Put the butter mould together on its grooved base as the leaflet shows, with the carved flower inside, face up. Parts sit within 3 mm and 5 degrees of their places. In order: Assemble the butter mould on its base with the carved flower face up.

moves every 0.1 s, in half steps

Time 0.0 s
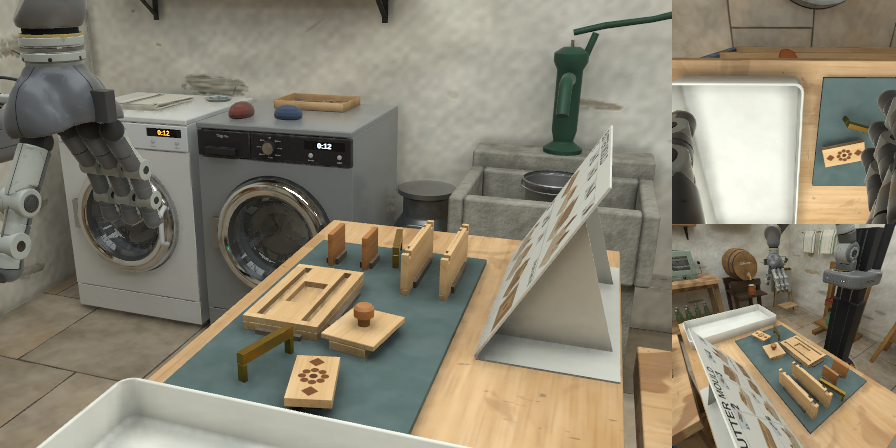C519 R431563429500600500539500592152t500408676i530590678m500590678r470590678e380432487

hold
B502500505
B508500517
B516500533
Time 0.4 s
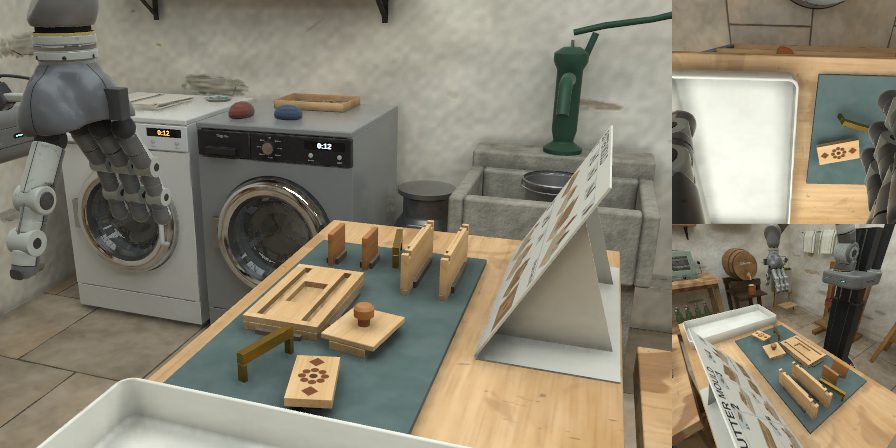C519 R436563432500600500536500593152t500408676i530590678m500590678r470590678e382432487

R506502502 B524501548
B529502559
R503500503 B532502565
B532502565
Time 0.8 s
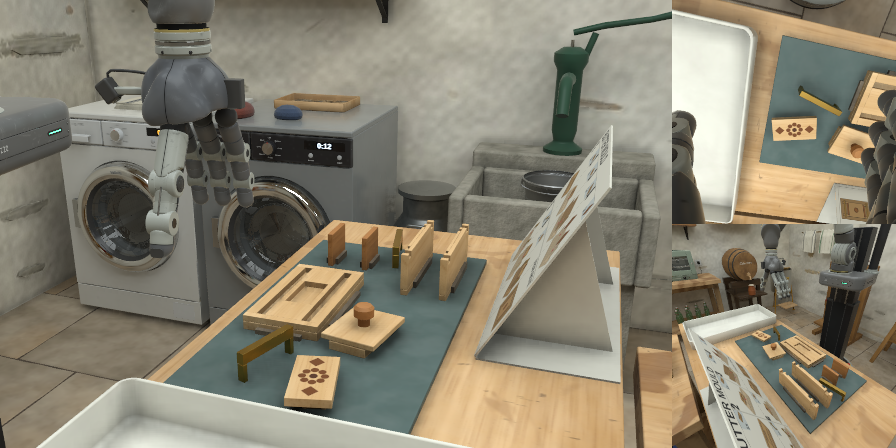C519 R463563449500600500518500598152t500408676i530590678m500590678r470590678e398432493

B531502563
B528502557
B523501546
B516501530
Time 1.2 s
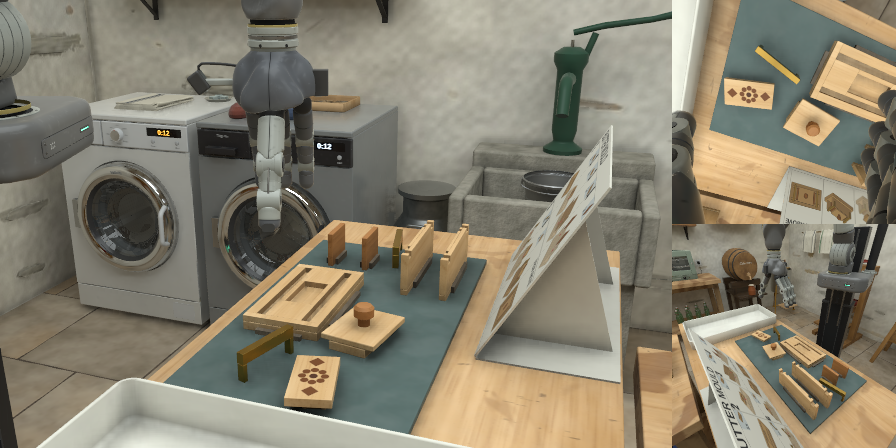C519 R483563468500600500502500600152t500408676i530590678m500590678r470590678e412432501

R497498497 B507500515
R495498495
hold
hold
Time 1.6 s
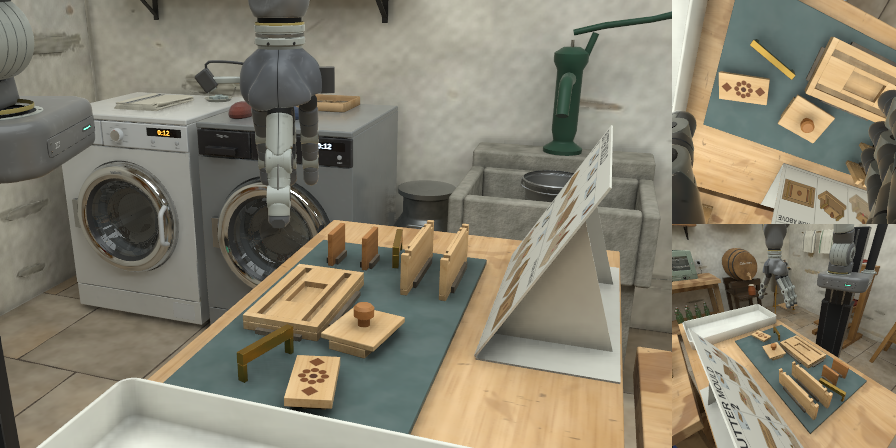C519 R483563469500600500500500600152t500408676i530590678m500590678r470590678e414432502

hold
R502508494500512500500t500506500i500494500m500494500r500494500
R504516486500526500500t500512500i500488500m500488500r500488500
R509530482500542500500
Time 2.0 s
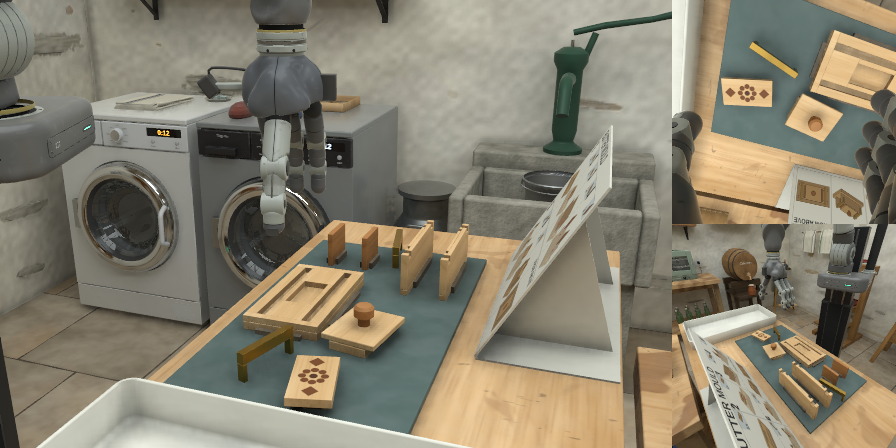C519 R484566467500600500514500599142t500416677i530581679m500581679r470581679e416433502

R513540476501556498500t500510499i500490499m500490499r500490499
R512542472501562498500t500508499i500489499m500489499r500489499
R510542470501566498500t500507500i500489500m500489500r500489500
R512544470499568498500t500506500i500488500m500488500r500488500
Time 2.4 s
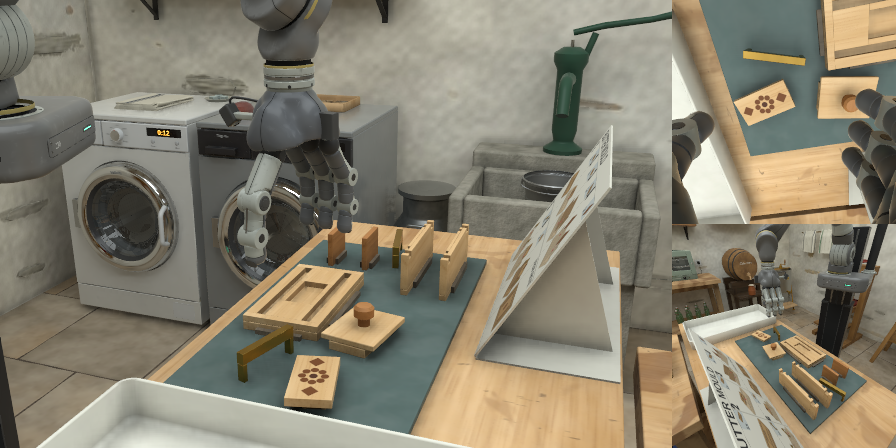C519 R487576461501600500560499580120t500425676i530569678m500569678r470569678e425438501

R512546470499566498500t500507500i500487500m500487500r500487500
R512546470501566498500t500507500i500488500m500488500r500488500
R512544470501566498500t500508499i500488500m500488500r500488500e547536504
R512548470501566498500t500509499i500488500m500488500r500488500
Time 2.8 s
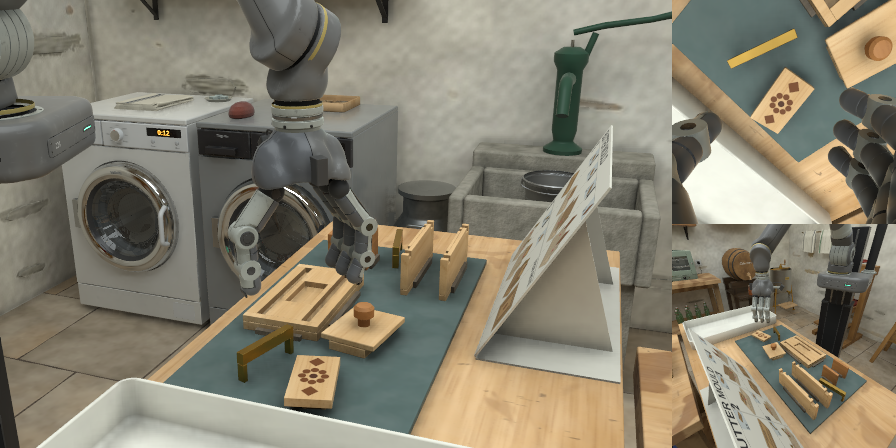C519 R490586454501600500592499539098t500433676i530554678m500554678r470554678e436446501

R512552472501564498500t500510499i500495500m500495500r500495500
R511560474501558498500t500510500i500495500m500495500r500495500
R509568475501552498500t500511500i500497500m500497500r500497500
R507568483501536498500t500511500
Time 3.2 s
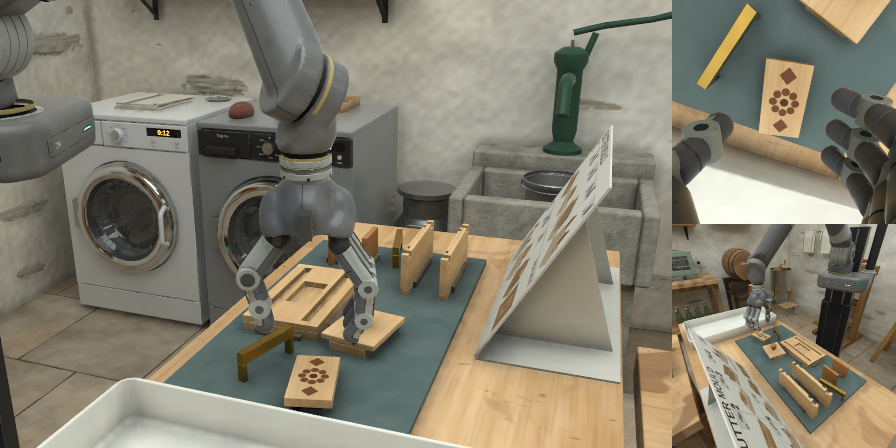C519 R492600449501600500600499496081t500444676i530548678m500548678r470548678e446457499

R503562490499520498500t500502500
R501550498499510498500t500509500i500493500m500493500r500493500
R500538500t500502500i500499500m500499500r500499500
R500520500t500509500i500496500m500496500r500496500
